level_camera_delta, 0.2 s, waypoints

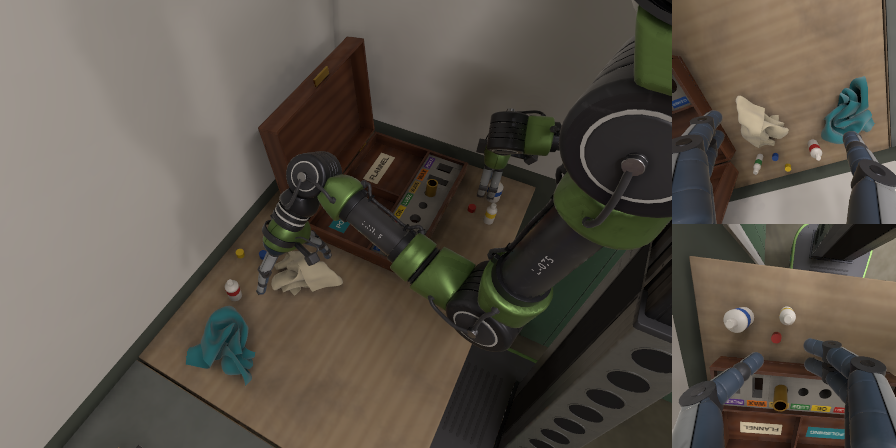R 341 858 778, 0 100 0, -31 0 -95, 44, tips 0 -31 145, 12 30 146, -12 30 146. L -112 784 498, 0 100 0, -81 0 -59, 126, tips 0 75 145, 12 -74 147, -12 -74 147. Base. Camera 983, -3 79 61, 100 3 0

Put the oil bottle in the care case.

R526510486500504499499t500500500i500500500m500500500 L500500500500500500500 B500500500
